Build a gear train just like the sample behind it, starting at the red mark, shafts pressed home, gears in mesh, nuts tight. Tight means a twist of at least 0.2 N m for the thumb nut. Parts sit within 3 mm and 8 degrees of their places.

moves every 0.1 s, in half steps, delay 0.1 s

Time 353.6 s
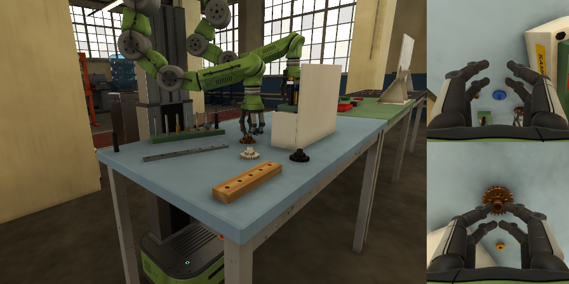C516 R539557479500600500458500591012t518487646i518515646m482506643r482493642e462502482 L596529539500600500539500408030t518523647i518477647m482477647r482523647e521484551

Rt501511496m500494498r500506498
Rt501510496
Rt500509497i500486495m500496499r500504499
Rt500508497i500487495m500498499r500502499
Rt500507497i500489496m500499499r500501500
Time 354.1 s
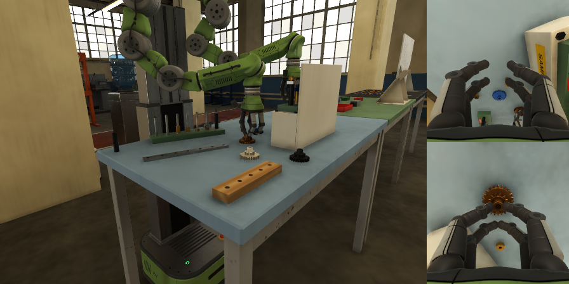C516 R539556479500600500458500591015t518486646i518517646m482507644r482493643e462502482 L596529539500600500539500408030t518523647i518477647m482477647r482523647e521484551

Rt500505498i500492498m500499500r500500501
Rt500502499i500497499m500499500r500501500
Rt500499500i500501500m500500501r500500499
Rt500499500m500501500r500499499
Rt500498500i500502500m500502500r500498500
Rr500498500
hold
Rt500499500m500504501r500497501
Rt500499500i500499500m500506502r500495502
R497500500m500507502r500494503
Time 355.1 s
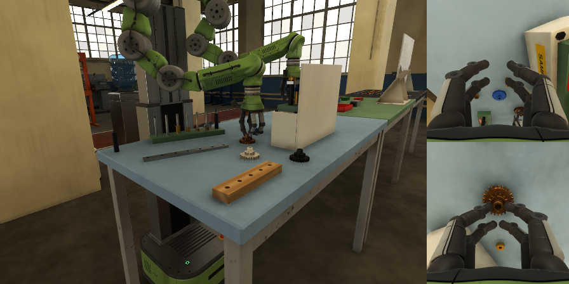C516 R539557479500600500458500591018t518484646i518518647m482511644r482489644e462502482 L596529539500600500539500408030t518523647i518477647m482477647r482523647e521484551

R497502500t500499500r500494502
Rm500504501
Rt500502500i500498500m500499501r500501501
Ri500497499m500498499r500503499
Rt500506498i500490497m500491497r500509497
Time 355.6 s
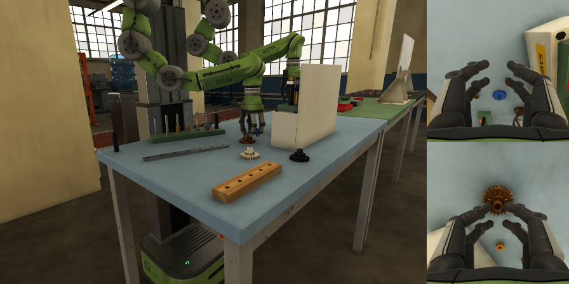C516 R539557479500600500458500591017t518484646i518517646m482516646r482484646e462502482 L596529539500600500539500408030t518523647i518477647m482477647r482523647e521484551

Rt500511496i500484494m500485494r500515494
Ri500484494m500486495r500514495
Rt500510496i500484494
Rt500508497i500487495m500495498r500505498
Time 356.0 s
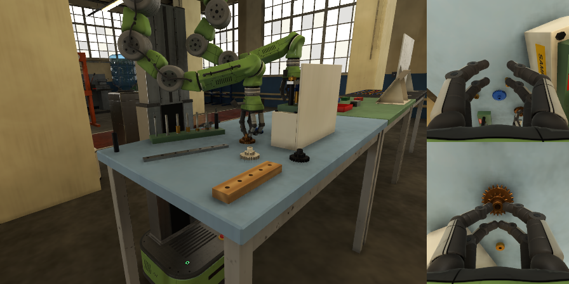C516 R539557479500600500458500591013t518486646i518515646m482507644r482493644e462502482 L596529539500600500539500408030t518523647i518477647m482477647r482523647e521484551

Rt500504499i500492498m500500501r500499501
Rt500503499i500494498m500501501r500498501
Rm500502501
Rt500504499i500493498m500500499
Ri500492498r500501500
Rt500505498m500498499r500502499
Rt500506498i500490497m500497500r500503499
R497498500
R497494500t500505498i500491497m500498500r500502499
R497490500t500504499i500493498m500501500r500499500
R498484499t500502499i500496499m500503501r500497501
R497480500
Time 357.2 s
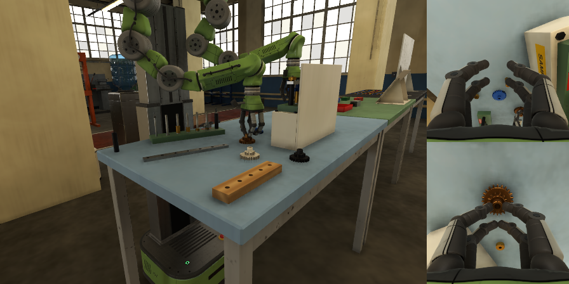C516 R539555479500600500459500591013t518486646i518514646m482508644r482492644e462501482 L596530539500600500539501408030t518523647i518477647m482477647r482523647e521484551

R497480500m500503501
R497482500t500499501i500502501m500505502r500495502
R497482500
R497490500
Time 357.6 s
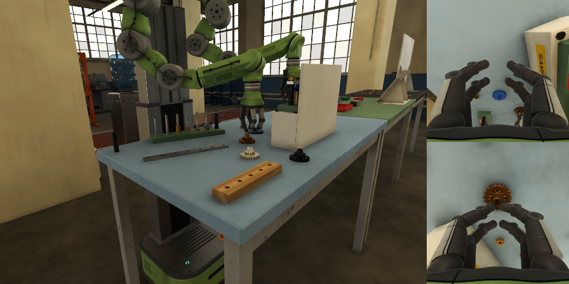C516 R539552479500600500458500591009t518487646i518512646m482511646r482489645e462500482 L596529539500600500539500408030t518523647i518477647m482477647r482523647e521484551

hold
R498498499m500501500
hold
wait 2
R497504500t500497500i500503500m500503500r500497500
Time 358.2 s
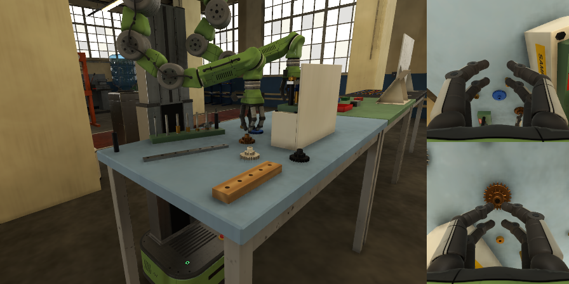C516 R539551479500600500458500591012t518486647i518514647m482514646r482486646e463500482 L596529539500600500539500408030t518523647i518477647m482477647r482523647e521484551

R497510500
R496514499t500496500i500504500m500504500r500496500
R496514499m500503500
R496514499
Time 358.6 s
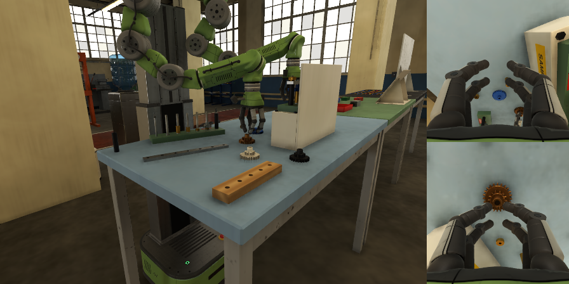C516 R539554479500600500458500591020t518482647i518518647m482518646r482482646e462501482 L596529539500600500539500408030t518523647i518477647m482477647r482523647e521484551

R497514500
R497514500
R498510499
R498506499
